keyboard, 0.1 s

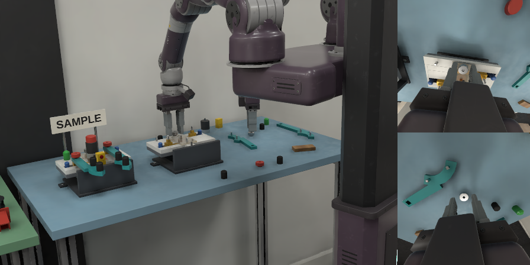R 168 491 1780, 0 100 1, 0 -1 100, 37. L -99 441 1593, -1 100 1, 88 0 48, 30. Base. Camera 527, -1 27 96, 100 5 0

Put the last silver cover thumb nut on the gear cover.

L> q12
